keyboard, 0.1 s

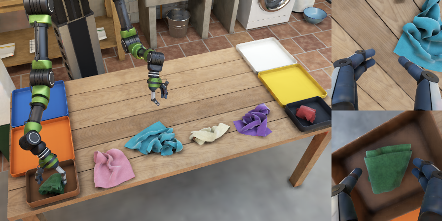R -557 1338 750, -2 93 -37, -100 1 8, 105, tips 0 -62 146, 12 61 146, -12 61 147. L -33 1239 1200, 27 95 -16, -50 0 -87, 47, tips 0 33 146, 12 -32 147, -12 -31 147. Base. Camera 1393, 0 74 67, 100 0 0

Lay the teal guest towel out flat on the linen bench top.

R> a1 r15 w2 x1
